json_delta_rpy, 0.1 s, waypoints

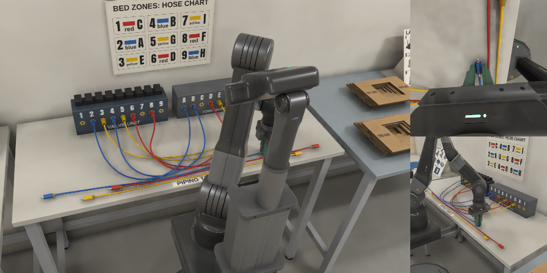R 326 -300 15, 0 0 -100, -100 -2 0, 15. Base. Camera -611 331 1006, 71 -28 -65, -33 -94 6

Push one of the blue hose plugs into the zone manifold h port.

{"arm": {"position": {"x": 0.0, "y": 0.0, "z": 30.0}, "rotation": {"roll": -0.5, "pitch": 0.0, "yaw": -0.6}, "grip": 0.00}, "base": {"forward": 0.2, "left": 0.0, "turn_left": 0.0}}
